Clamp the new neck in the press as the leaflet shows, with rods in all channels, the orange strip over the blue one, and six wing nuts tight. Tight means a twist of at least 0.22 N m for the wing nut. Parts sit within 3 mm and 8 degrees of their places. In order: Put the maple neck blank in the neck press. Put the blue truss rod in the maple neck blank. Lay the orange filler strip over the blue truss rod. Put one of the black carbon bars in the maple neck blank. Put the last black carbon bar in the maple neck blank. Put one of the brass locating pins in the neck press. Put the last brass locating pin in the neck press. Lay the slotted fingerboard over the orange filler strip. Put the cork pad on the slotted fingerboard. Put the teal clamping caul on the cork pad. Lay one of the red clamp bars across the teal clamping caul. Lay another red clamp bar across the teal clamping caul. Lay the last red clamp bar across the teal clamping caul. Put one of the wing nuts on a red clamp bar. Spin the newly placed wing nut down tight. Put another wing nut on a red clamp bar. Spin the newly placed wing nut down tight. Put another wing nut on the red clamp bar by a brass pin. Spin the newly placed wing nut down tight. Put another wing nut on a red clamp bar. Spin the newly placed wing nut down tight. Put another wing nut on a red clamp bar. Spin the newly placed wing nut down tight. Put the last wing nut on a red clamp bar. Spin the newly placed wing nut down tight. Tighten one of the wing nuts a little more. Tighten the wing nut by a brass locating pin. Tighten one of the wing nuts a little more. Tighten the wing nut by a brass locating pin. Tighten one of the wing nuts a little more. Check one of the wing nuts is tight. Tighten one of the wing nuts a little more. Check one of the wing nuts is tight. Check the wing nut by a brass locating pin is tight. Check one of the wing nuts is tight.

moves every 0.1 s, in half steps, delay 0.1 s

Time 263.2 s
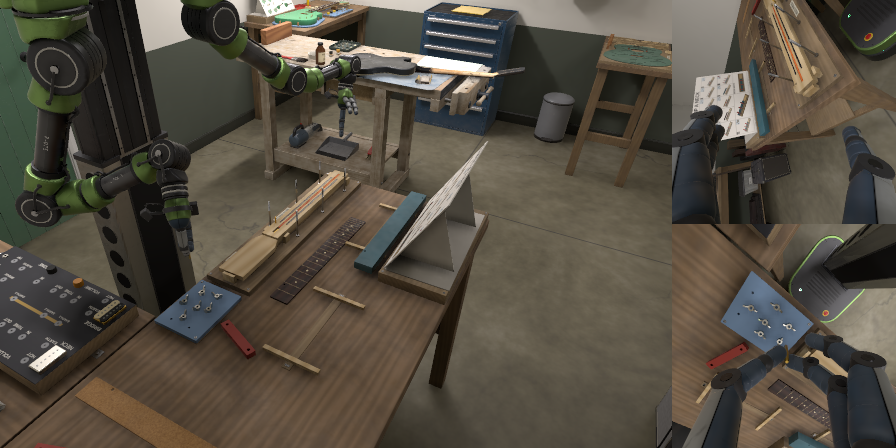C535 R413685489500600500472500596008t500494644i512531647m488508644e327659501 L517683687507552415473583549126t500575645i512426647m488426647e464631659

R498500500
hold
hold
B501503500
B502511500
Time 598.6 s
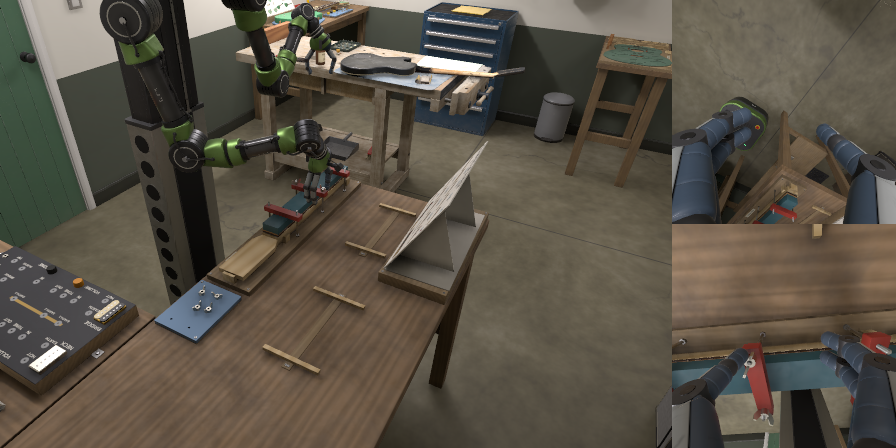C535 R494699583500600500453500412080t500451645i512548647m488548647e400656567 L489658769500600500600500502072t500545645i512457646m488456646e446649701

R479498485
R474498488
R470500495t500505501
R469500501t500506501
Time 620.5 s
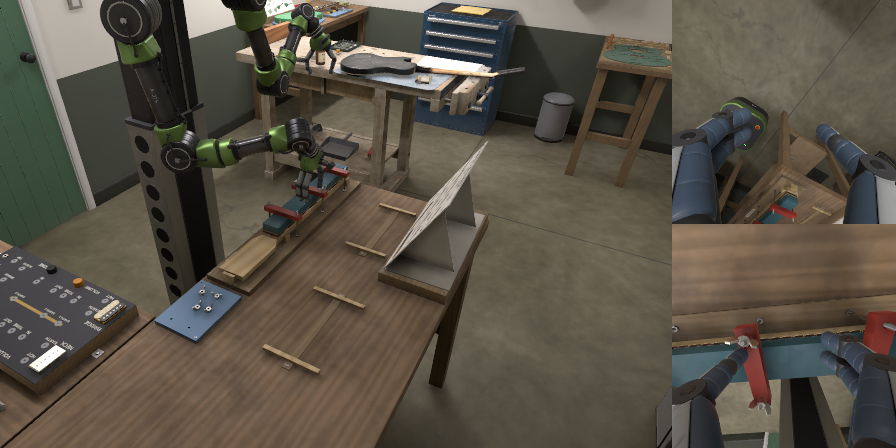C535 R488700587500600500452500412080t500451646i512548646m488548646e394657567 L489658769500600500600500502072t500545645i512457646m488456646e446649701

R513498499
R513498497
R513498497
R512500494
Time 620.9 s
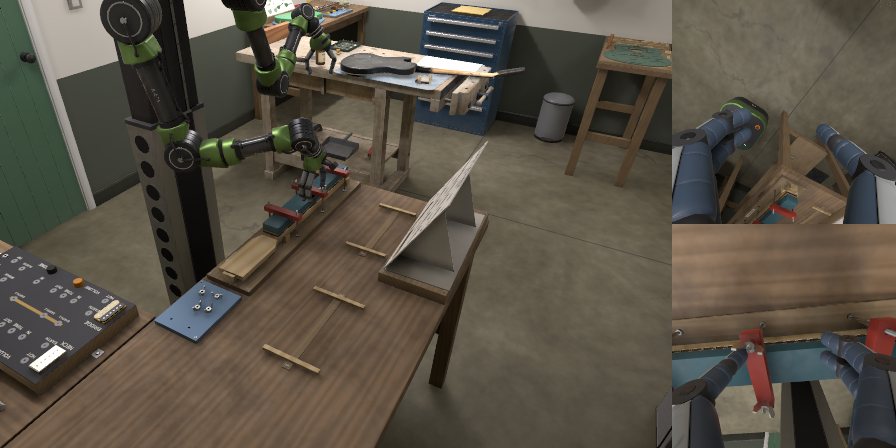C535 R490700587500600500452500412080t500450645i512548646m488548646e396656567 L489658769500600500600500502072t500545645i512457646m488456646e446649701

R512500491
R513500489
R511498486t500501500
R509498486
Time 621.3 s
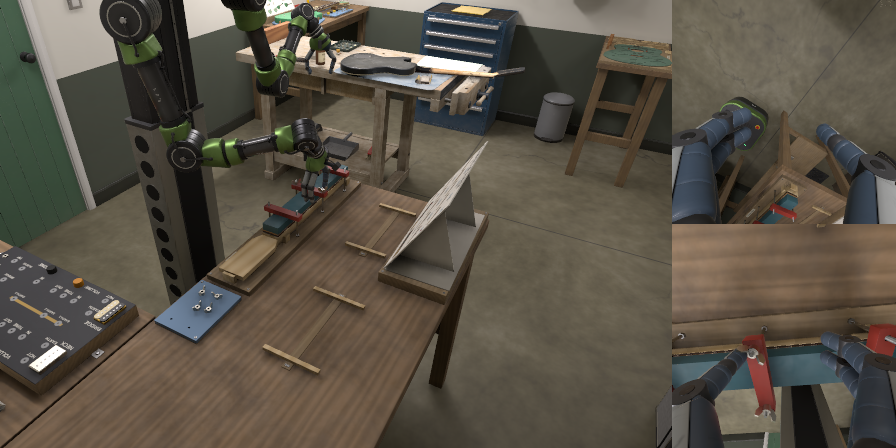C535 R492700586500600500453500412081t500450645i512548646m488548646e398656567 L489658769500600500600500502072t500545645i512457646m488456646e446649701

R506498483
R502498482t500503500
R500500482
R498500481t500504500
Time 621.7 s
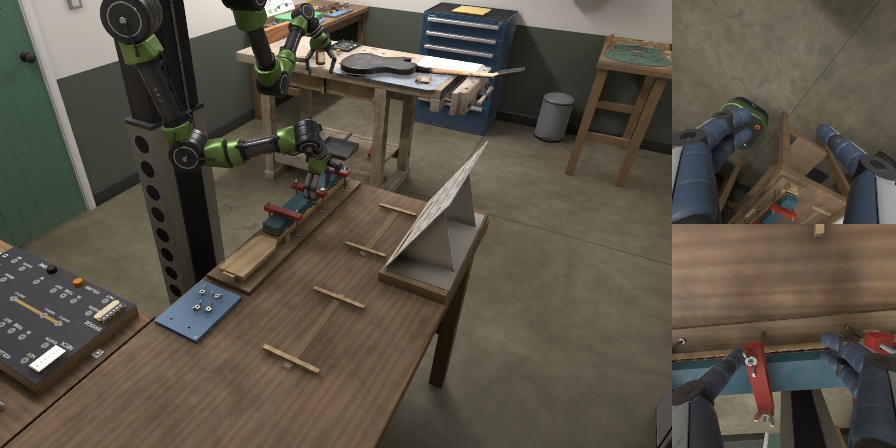C535 R494700584500600500453500412082t500449645i512548646m488548646e400656567 L489658769500600500600500502072t500545645i512457646m488456646e446649701

R494500482
R489498485t500505500
R485498486
R484498488
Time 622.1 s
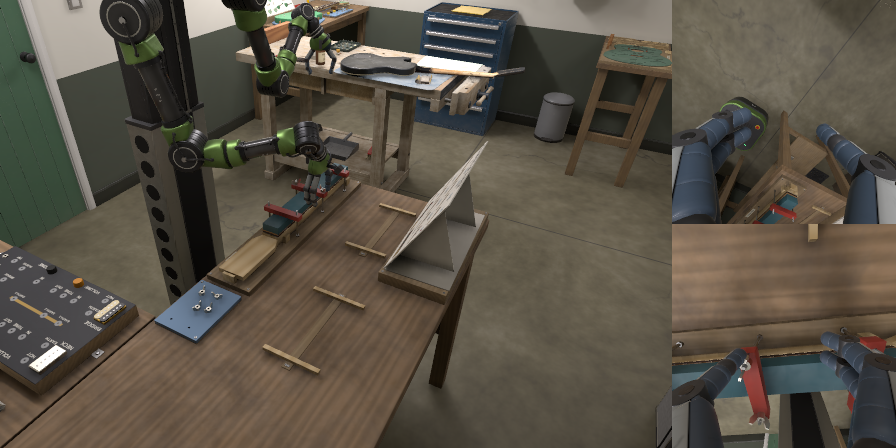C535 R494700581500600500452500412081t500449645i512548646m488548646e400656566 L489658769500600500600500502072t500545645i512457646m488456646e446649701

R482498490
R481500492
R479500495t500505501
R478500497
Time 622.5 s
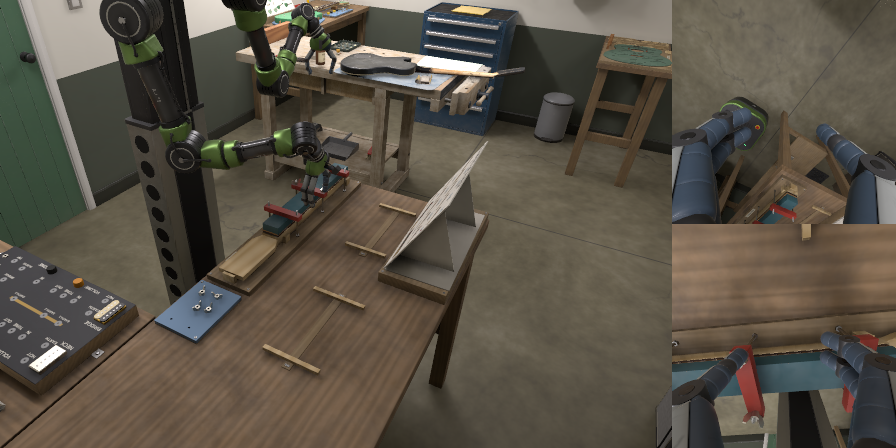C535 R492700580500600500452500412080t500450645i512548646m488548646e398656566 L489658769500600500600500502072t500545645i512457646m488456646e446649701

R479500501
R481500504
R482500506t500501500
R484500509
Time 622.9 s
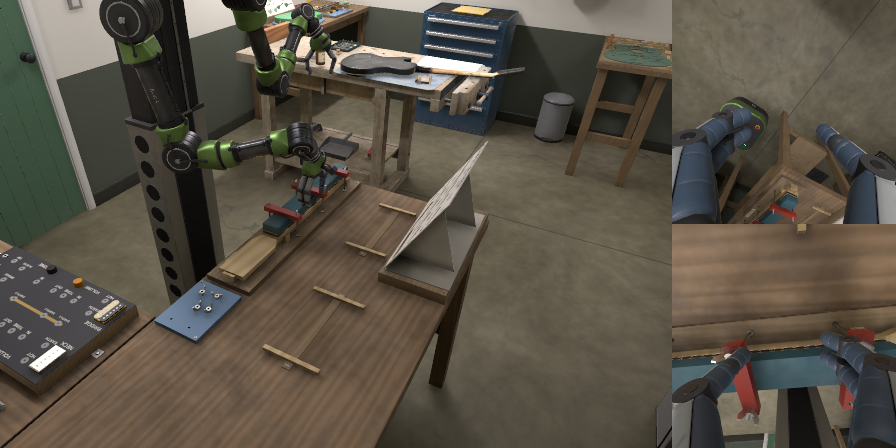C535 R489700580500600500452500412077t500454646i512548646m488548646e395657566 L489658769500600500600500502072t500545645i512457646m488456646e446649701

R485500511t500499499
R487500513t500498499
R489500514t500497500
R493500515t500496500
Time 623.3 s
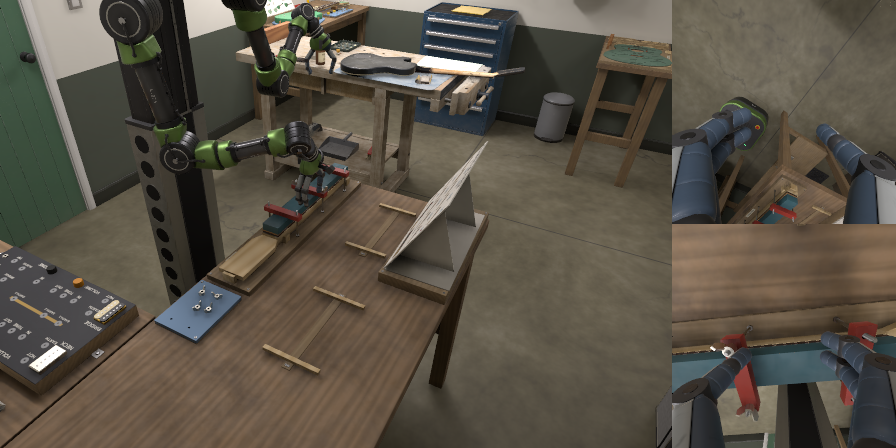C535 R488700581500600500452500412076t500455645i512548646m488548646e393657566 L489658769500600500600500502072t500545645i512457646m488456646e446649701

R494500515t500495500
R498500518
R500500516t500495500
R505498515t500494500
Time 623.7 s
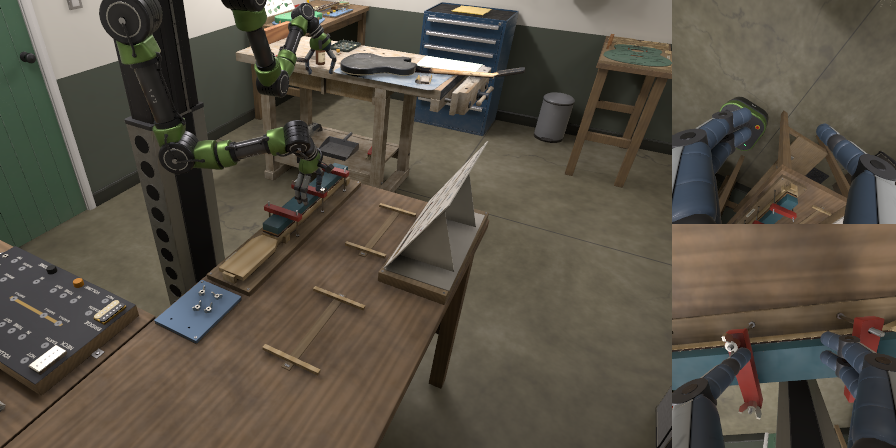C535 R487700583500600500452500412077t500454646i512548646m488548646e393657567 L489658769500600500600500502072t500545645i512457646m488456646e446649701

R507498514t500493500
R509498512
R514500511t500491499
R517500508t500490499
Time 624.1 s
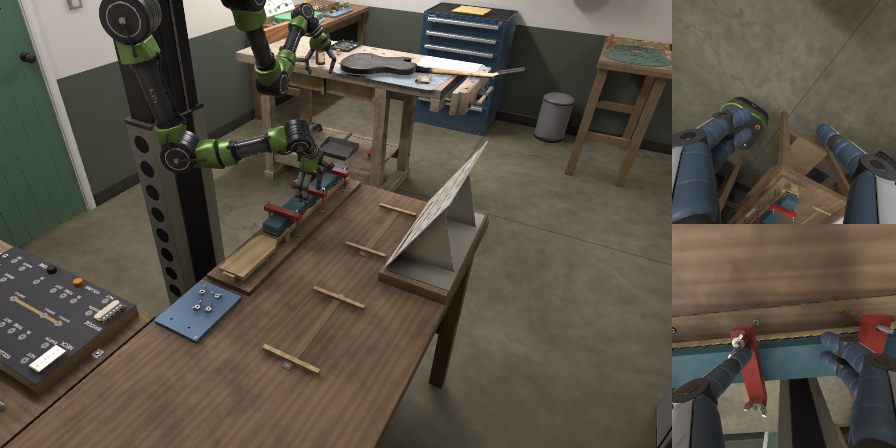C535 R487700585500600500452500412076t500455646i512548646m488548646e394657567 L489658769500600500600500502072t500545645i512457646m488456646e446649701

R518500504
R518500502t500493499
R517498498
R515498495t500498500
